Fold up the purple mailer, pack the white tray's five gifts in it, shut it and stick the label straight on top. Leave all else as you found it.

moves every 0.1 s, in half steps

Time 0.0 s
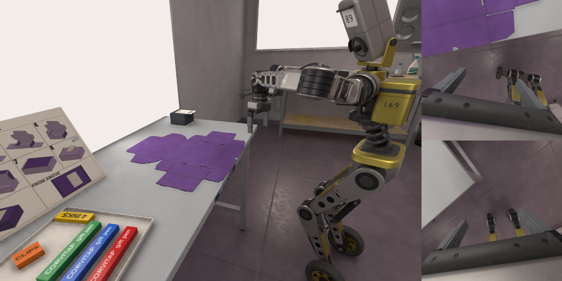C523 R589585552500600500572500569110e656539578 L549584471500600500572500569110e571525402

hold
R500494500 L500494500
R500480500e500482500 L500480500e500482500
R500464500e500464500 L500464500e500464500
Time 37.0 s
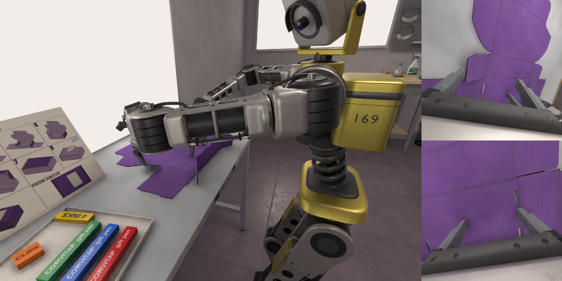C523 R479609472486599506539500592109e544530505 L438593439501587549542455579109e469537350

L488520476517502496500
L487542478508500497500e503520475
L494546493
L504532517503500497500
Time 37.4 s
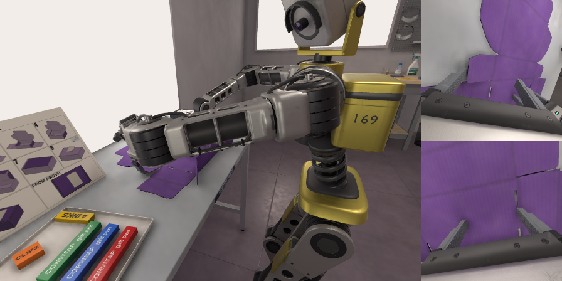C523 R479609472486599506539500592109e544530505 L436601436503585553542451576108e470541345

L509512527503500497492
L508492524503500499500
L507480522503502499480
L504476519497500501500
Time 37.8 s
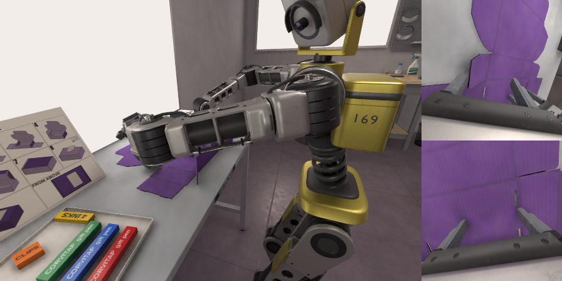C523 R479609472486599506539500592109e544530505 L438598440503584554541449576085e470541347

L506478524492500503474
L504486527483498506500
L500494532475496510480
L501502537469496514500
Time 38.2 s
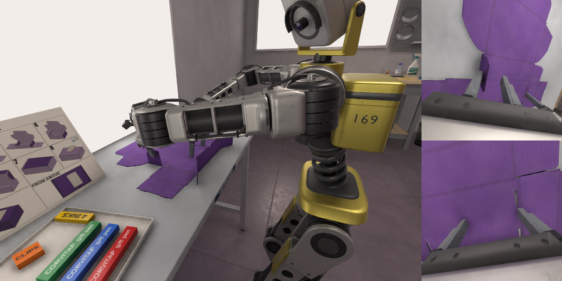C523 R479609472486599506539500592109e544530505 L439595446497591542543463583040e469536356

L503508542468496516496
L510516551473496513500
L515526555482498512500
L517540550492500510500e526508561
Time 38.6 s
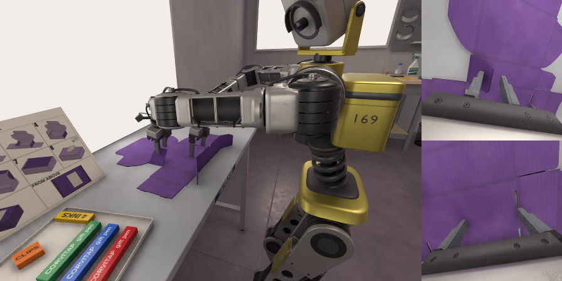C523 R479609472486599506539500592109e544530505 L443599456487596526544483588036e474534375

L513544537
L505524521499498502500
L491498501497498503500
L471474476490498503500
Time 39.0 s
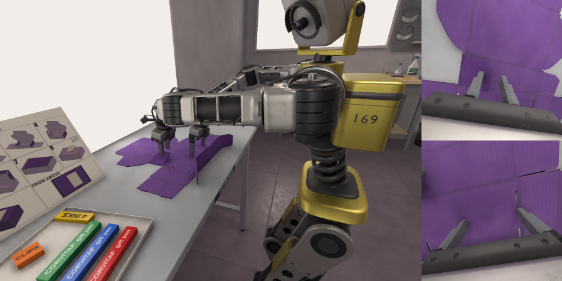C523 R479609472486599506539500592109e544530505 L443601459484596523543486589036e477535381

L456468453484498502486
L448482439480498503500
L449502437480498503500
L466508459486500503500
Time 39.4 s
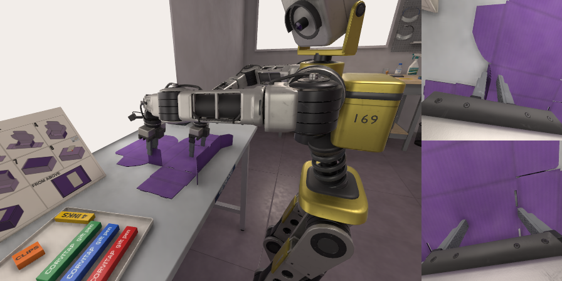C523 R479609472486599506539500592109e544530505 L433598446481598510542499591022e475532378

hold
hold
L497504503500500500490
hold
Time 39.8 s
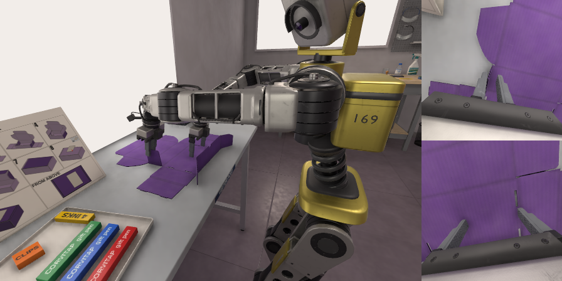C523 R479609472486599506539500592109e544530505 L432598445481598509543500590012e475532378

hold
hold
L499504502501500498488
hold
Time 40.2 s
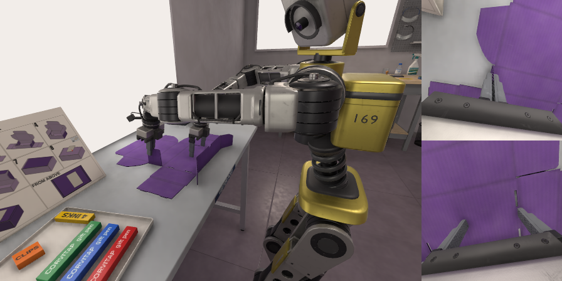C523 R479609472486599506539500592109e544530505 L432598445481598510543500590002e475532378

hold
hold
L510494495499500502500
L523484490500500504505e485474462
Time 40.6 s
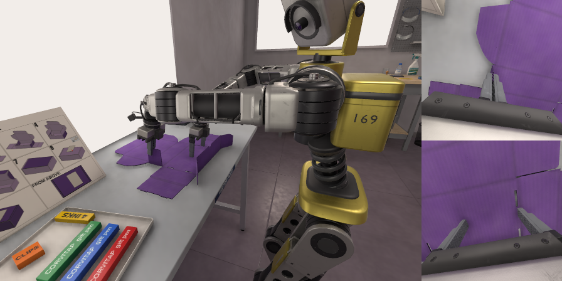C523 R479609472486599506539500592109e544530505 L434597445478597510543500590002e474531376

L533478487502500505500e482466457
L535480486502500505505
L538486485502502505500
L540490485503502503500
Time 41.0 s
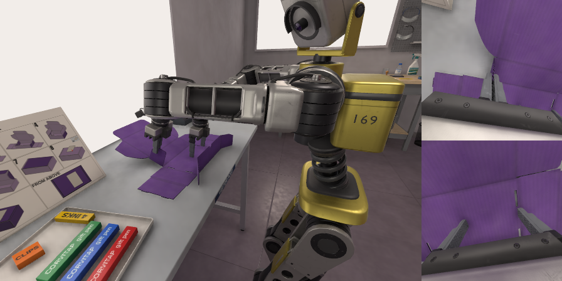C523 R479609472486599506538500593109e544530505 L441594441473595512542500591002e471525367

L540496485503500503500
L540502485503500503500
L542508486501502503500
L543516484501502503500
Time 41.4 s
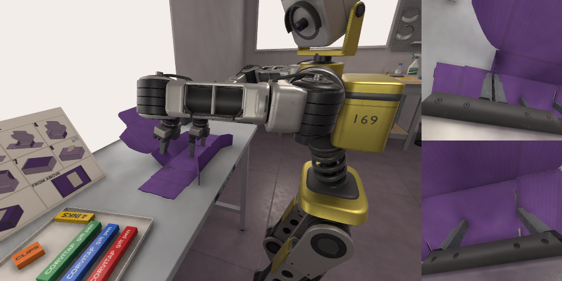C523 R479609471486599506538500593109e544530505 L448593438468594514542500591002e470523361

L540522485501502503500
L537528487501502503505e498500489
L535534488501502503500
L530538488501502503500
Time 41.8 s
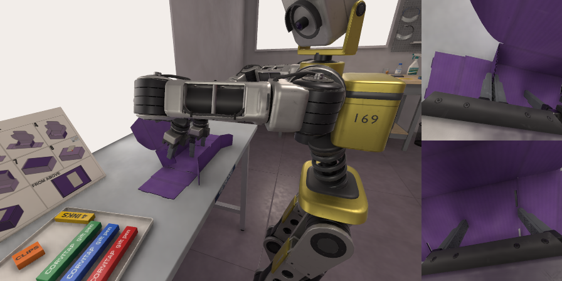C523 R479609471486599506538500593109e544530505 L455597435464592517542500591003e469523358

L520540493
L507540498498502493500
L499540502497502492500
L497544503497502492500
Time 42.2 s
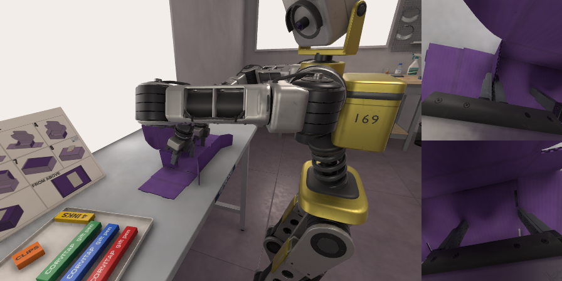C523 R479609471486599506538500593109e544530504 L459603433465592516542500591003e469526358

L494544504497502492500
L492542503498502493500
L492538503
L494534504
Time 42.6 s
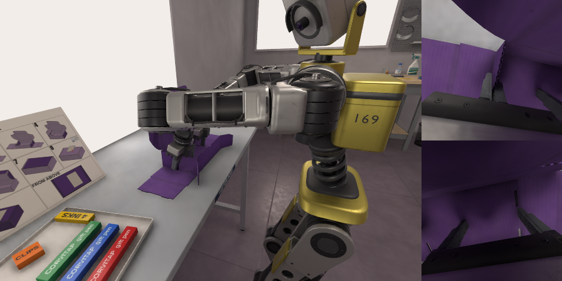C523 R479609471486599506538500592109e544530504 L459609433468593515543500591003e469530359

L494528504497500497500
hold
hold
R513512505497502501479 L494528504499502497490
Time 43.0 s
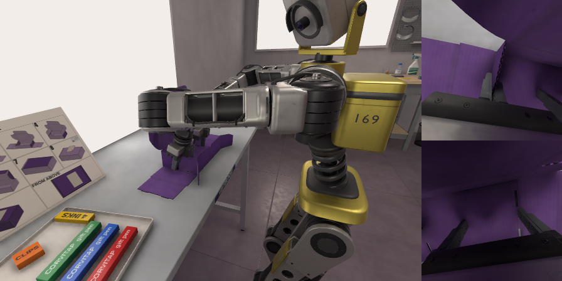C523 R480609472485599506538500592106e544530504 L459609433468594515542500591003e469530359

R518486515497504507467e531482525 L494532504
R518468541497506514500e550476537 L495534502
R516458570496504516500e572478547
R517474595495502513500e582488542
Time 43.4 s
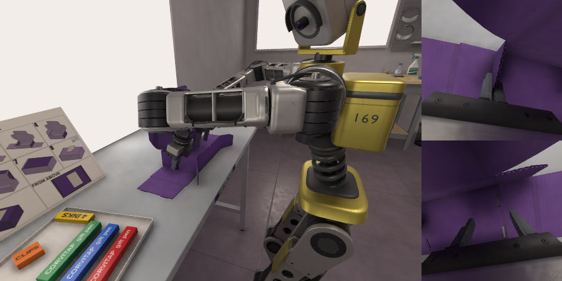C523 R484603480477597505541505591076e555526512 L458609433468594515543500590002e469530359

R515490611495500513500e586496539
R517498616495498513500e584504532
R517498616495498513504e578504526
R515498615495500513500
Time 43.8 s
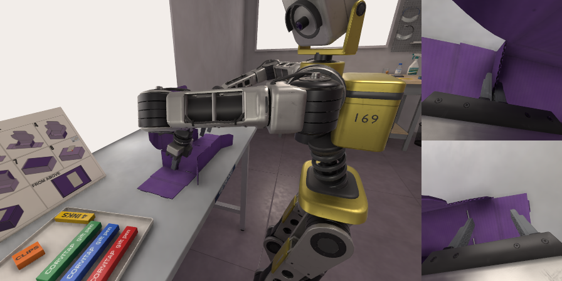C523 R488601504467594501539513591080e572526519 L458609433468594515543500590002e469530359

R507500610495500513500
R479502588496500511500
R448504557495500509500
R436506516493498508500
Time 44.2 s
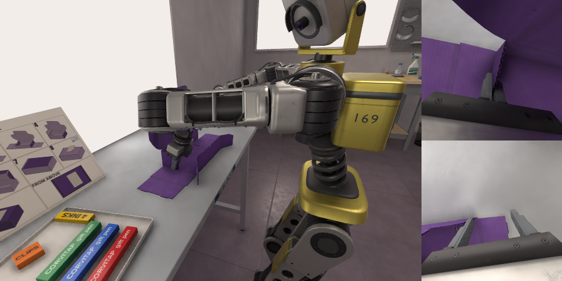C523 R483600523458591496537521590080e576529520 L458609433468594515543500590002e469530359

R449510482490498509500
R479508460491498507500
R508506452493498506500e519494505
R532506450502500501500
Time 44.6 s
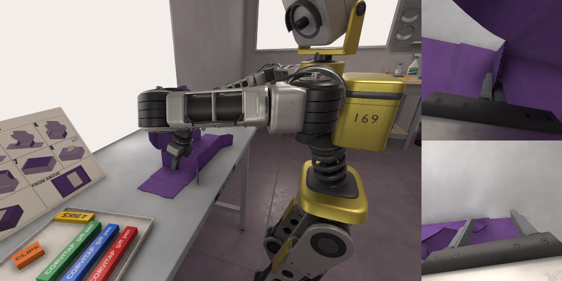C523 R481601515453588491535527590080e574531519 L458609433468594515543500590002e469530359

R544504448508502495500
R536500441514502492500
R522500438515504489500
R504500433508502484500
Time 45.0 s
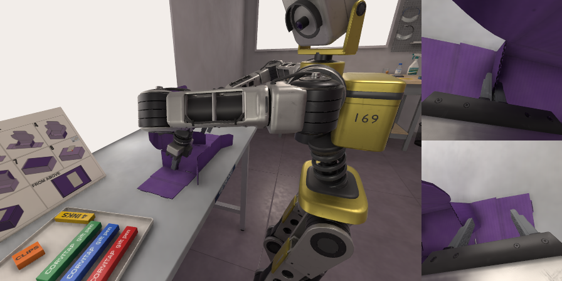C523 R488600501459591501538516591080e577527520 L458609433468594515543500590002e469530359

R487502433501500481500
R465502439498498484500e430492482
R449502448495498490500e428494476
R445502466e442500478
